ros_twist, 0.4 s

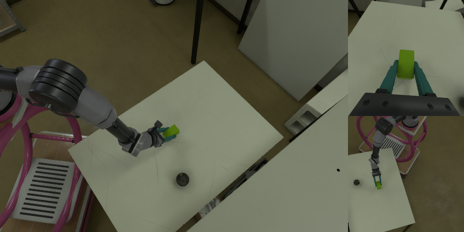R 264 -768 782, 51 -50 -70, -70 -72 0, 38. Camera -139 -837 1828, 43 5 -90, 12 -99 0

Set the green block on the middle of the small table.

twist: {linear: {x: -0.014, y: -0.014, z: 0.014}, angular: {x: 0.00, y: 0.00, z: -0.04}}
gripper: {position: 0.000}
